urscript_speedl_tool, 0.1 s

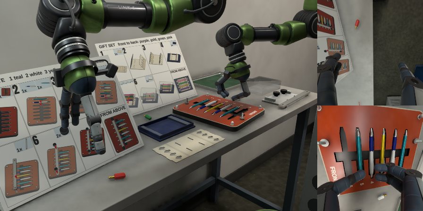R 264 384 1118, -18 98 13, -77 -22 60, 17, tips 0 -18 129, 12 17 131, -12 17 131. L -151 262 563, 0 100 0, 58 0 -82, 126, tips 0 75 145, 12 -74 147, -12 -74 147. Base. Camera 449, 0 34 94, 100 1 0

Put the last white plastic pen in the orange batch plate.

speedl(in_tool([-0.198, 0.126, 0.014, -0.15, 0.04, -0.23]), a=5) # right
rq_move(219) # right
set_thumb([0.000, 0.000, 0.000]) # right
set_index([0.000, 0.000, 0.000]) # right
set_middle([0.000, 0.000, 0.000]) # right
speedl(in_tool([0.000, 0.000, 0.000, 0.00, 0.00, 0.00]), a=5) # left
rq_move(0) # left
set_thumb([0.000, 0.000, 0.000]) # left
set_index([0.000, 0.000, 0.000]) # left
set_middle([0.000, 0.000, 0.000]) # left
set_base([0.000, 0.000, 0.00])
